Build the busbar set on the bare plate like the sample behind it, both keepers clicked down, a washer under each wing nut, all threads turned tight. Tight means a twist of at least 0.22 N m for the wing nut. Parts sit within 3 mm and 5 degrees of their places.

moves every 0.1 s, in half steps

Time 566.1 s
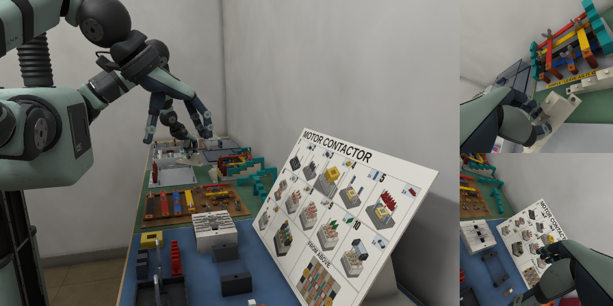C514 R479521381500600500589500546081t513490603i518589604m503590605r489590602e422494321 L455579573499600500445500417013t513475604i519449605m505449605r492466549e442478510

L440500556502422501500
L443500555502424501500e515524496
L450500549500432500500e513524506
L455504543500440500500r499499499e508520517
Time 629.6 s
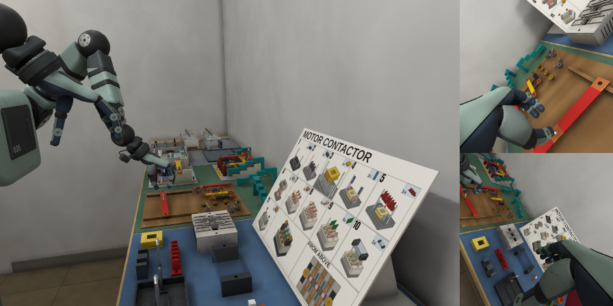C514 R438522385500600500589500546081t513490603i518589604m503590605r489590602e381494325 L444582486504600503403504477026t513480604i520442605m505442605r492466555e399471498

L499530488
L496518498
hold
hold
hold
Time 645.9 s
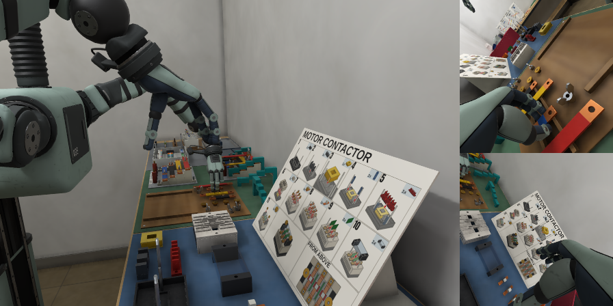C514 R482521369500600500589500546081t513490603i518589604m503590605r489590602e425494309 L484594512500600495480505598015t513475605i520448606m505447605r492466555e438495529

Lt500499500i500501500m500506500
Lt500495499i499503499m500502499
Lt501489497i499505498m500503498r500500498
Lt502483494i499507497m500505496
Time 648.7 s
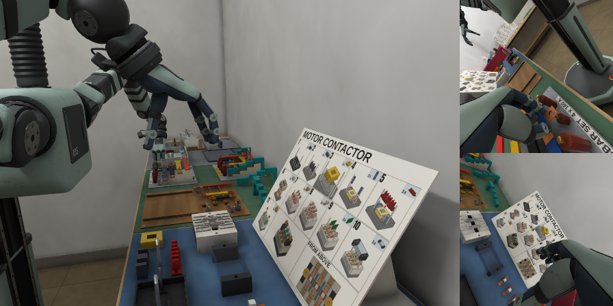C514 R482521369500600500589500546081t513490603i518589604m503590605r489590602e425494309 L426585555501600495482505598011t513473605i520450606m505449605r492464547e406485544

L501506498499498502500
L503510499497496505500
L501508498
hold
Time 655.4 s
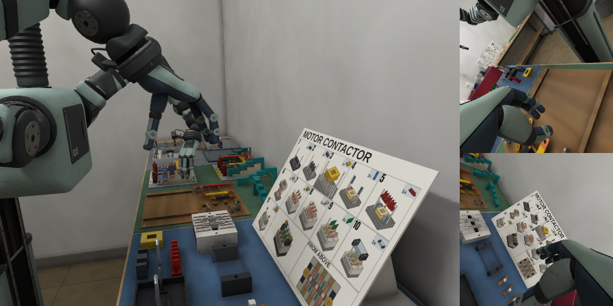C514 R482521369500600500589500546081t513490603i518589604m503590605r489590602e425494309 L463578500498600495517505598021t512477605i520444605m505444606r492466556e436475515

L556510416501516498500
L554516419501514498500
L545526433501512498500
L533536449499510497500
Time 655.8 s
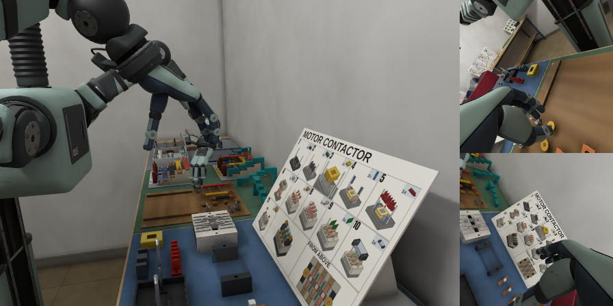C514 R482522369500600500589500546081t513490603i518589604m503590605r489590602e425494309 L475582483498600497528504596021t512477605i520444605m505444606r492466556e445480507

L519540469498508499500
L510536485500506500500
L502522496
hold
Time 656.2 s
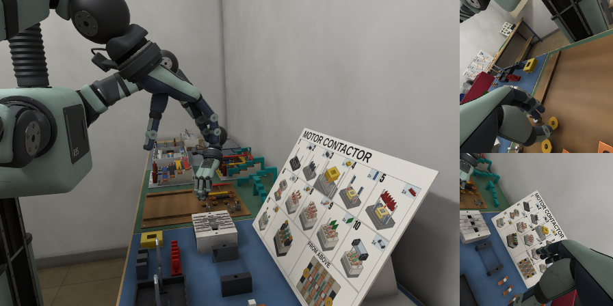C514 R482522369500600500589500546081t513490603i518589604m503590605r489590602e425494309 L478589479498600497532504595021t512477605i520444605m505444606r492466556e450487504

hold
hold
L497500501
L497504501t500502499i500499500m500498499
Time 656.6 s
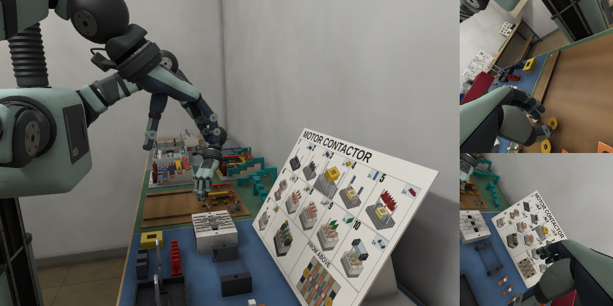C514 R482521369500600500589500546081t513490603i518589604m503590605r489590602e425494309 L478589479498600497532504595021t512477605i520444605m505444606r492466556e450487504

L496516503t500503499i500497500m500497499
L496524505499498497500t500503500m500497500
L496526505
L496520503
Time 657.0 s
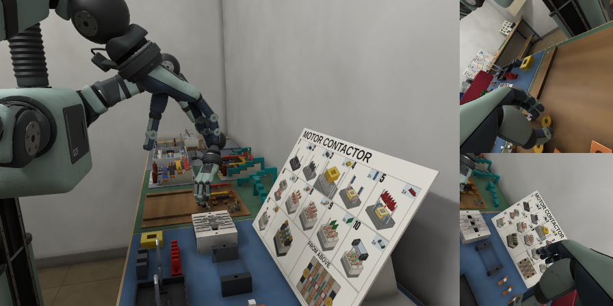C514 R482522369500600500589500546081t513490603i518589604m503590605r489590602e425494309 L477594479499600496531504595026t512480604i520441605m505441605r492466556e451490505

L497510501
hold
hold
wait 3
L498500504
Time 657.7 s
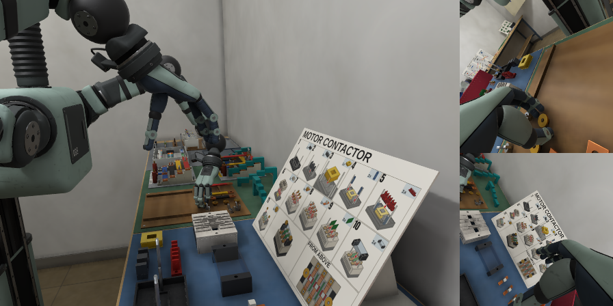C514 R482521369500600500589500546081t513490603i518589604m503590605r489590602e425494309 L477595479499600496531504595027t512480605i520441605m505441606r492466556e451491505

hold
L496498503
hold
hold
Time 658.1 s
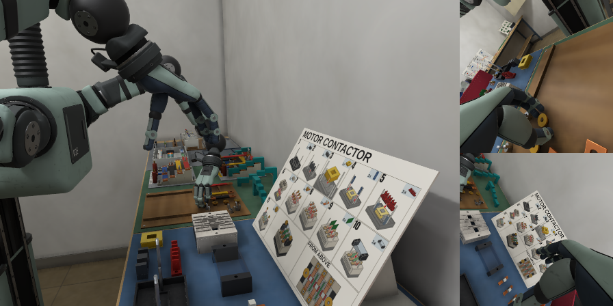C514 R482521369500600500589500546081t513490603i518589604m503590605r489590602e425494309 L477595479499600496531504595027t512480605i520441605m505441606r492466556e451491505

Lt500498500m500501500
Lt500494500i500504500m500505500
Lt500493500i500505500m500506500
Lm500506500
L497500501t500495500i500505500m500506500
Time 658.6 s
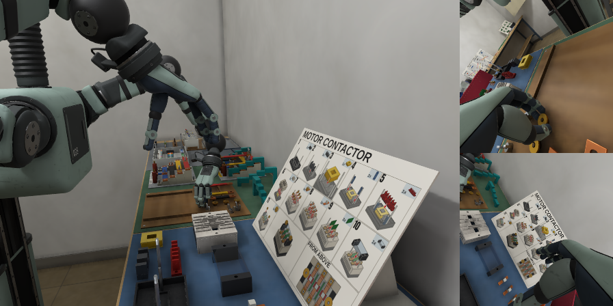C514 R482521369500600500589500546081t513490603i518589604m503590605r489590602e425494309 L477595479499600496531504595016t512475605i520446605m505446606r492466556e451491505

Lt500499500i500505500m500501500
Li500505500m500500499
Lt500500499
Lt501492498i499502499m500505498r500500499
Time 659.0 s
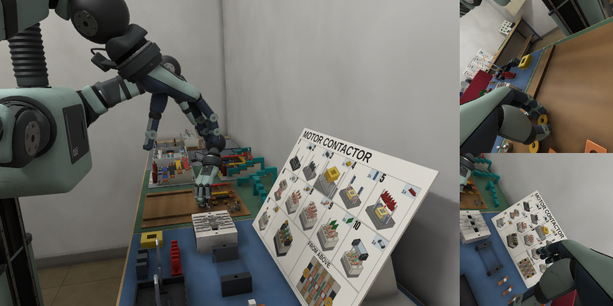C514 R482521369500600500589500546081t513490603i518589604m503590605r489590602e425494309 L477595479499600496531504595015t512475605i520449606m505446605r492466556e451491505

Lt502486496i499503498m500508498r500500498
Lt501488497r500500497
Lt501487497i499504499
Lt501487496r500500498
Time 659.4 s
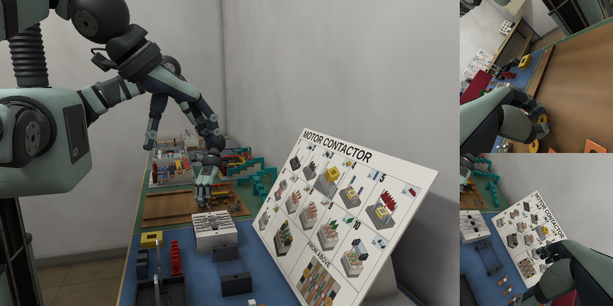C514 R482522369500600500589500546081t513490603i518589604m503590605r489590602e425494309 L477595479499600496531504595013t513473605i520449605m505448606r492466553e451491505

Li499505499m499508497r500500498
Li499506498r500500498
Lt500489496i499505498m500507497r500500498
Lt500495499i500502499m500503499r500500499
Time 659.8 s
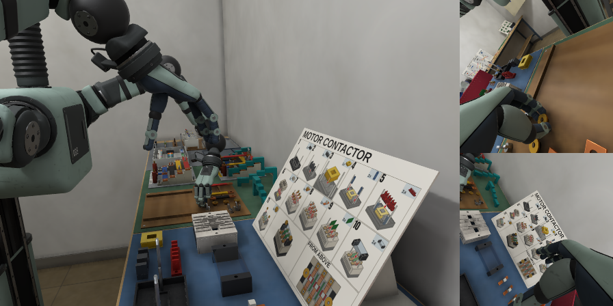C514 R482521369500600500589500546081t513490603i518589604m503590605r489590602e425494309 L477595479499600496531504595012t513473605i520449605m505448606r492466551e451491505

Lt500501500i500499500m501499500r500500501
hold
Li500499500m500499500
Lt500501500i500499500m500499500
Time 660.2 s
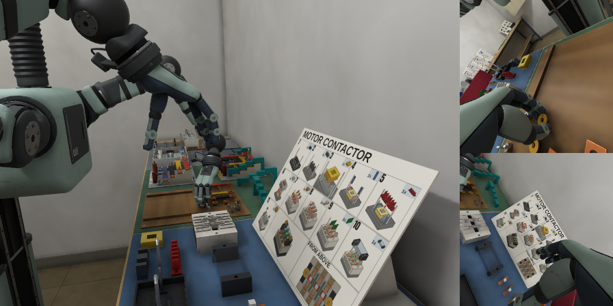C514 R482521369500600500589500546081t513490603i518589604m503590605r489590602e425494309 L477595479499600496531504595016t513475605i520447605m505446606r492466552e451491505

Lt500502500i500498500m500498500
Lt500505500i500495500m500495500r500500501
Li500496500m500496499r500500502
Lt500502500m500498499r500500503
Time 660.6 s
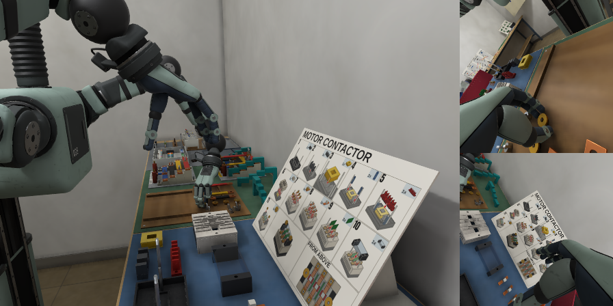C514 R482521369500600500589500546081t513490603i518589604m503590605r489590602e425494309 L477595479499600496531504595024t513479605i520443605m505442606r492466553e451491505

hold
Lm500501500r500500502
hold
L497500501
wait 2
Lt500498500i500501500m500501500
Lt500495500i500504500m500505500
Lt500494500i500505500
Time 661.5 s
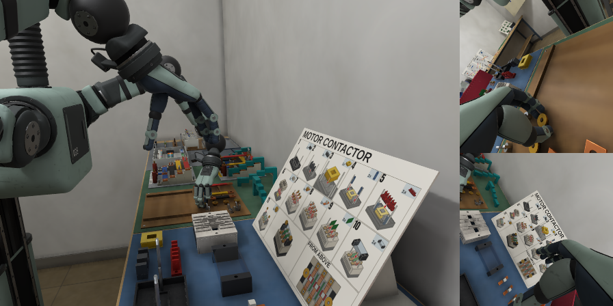C514 R482521369500600500589500546081t513490603i518589604m503590605r489590602e425494309 L477595479499600496531504595021t513477605i520444605m505444605r492466555e451491505

Lt500494500i500505500m500505500
Li500505500
Lt500500499i500505500m500501499
Lt500496499i499501500m500502499
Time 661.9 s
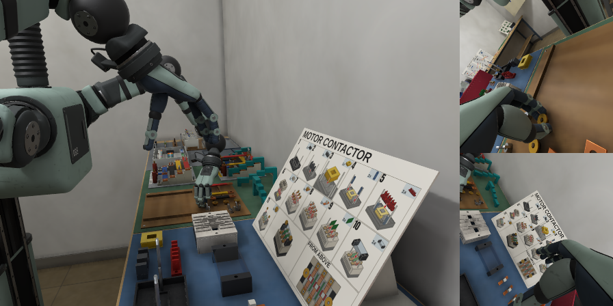C514 R482521369500600500589500546081t513490603i518589604m503590605r489590602e425494309 L477595479499600496531504595014t513474605i521449606m505447606r492466555e451491505

L499500502t500489497i499503499m500505498r500500499
Lt501483495i499505498m500507498r500500497
Li499506497m499508497
Li499506498
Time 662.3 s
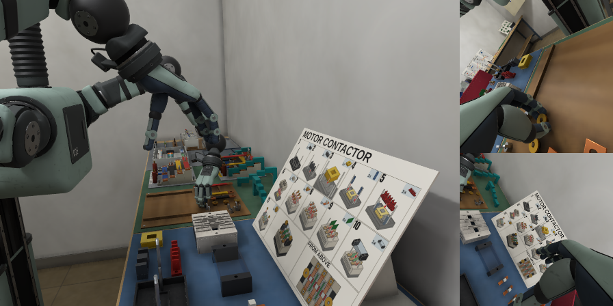C514 R482521369500600500589500546081t513490603i518589604m503590605r489590602e425494309 L477595480499600496531504595012t513472605i520449606m506447606r492466554e452491505

Lr500500498
Lr500500498
Lr500500498
hold
L497498501i499506498r500500498
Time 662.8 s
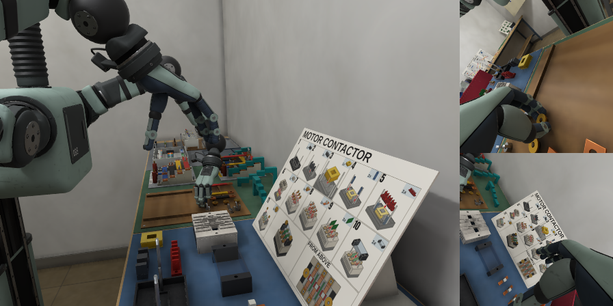C514 R482521369500600500589500546081t513490603i518589604m503590605r489590602e425494309 L477595480499600496531504595012t513472605i520449605m505447606r492466551e452491505

L497482501
L496458503500498500500e482470509
L484446525500494500500r500499498
L464448556500488500500
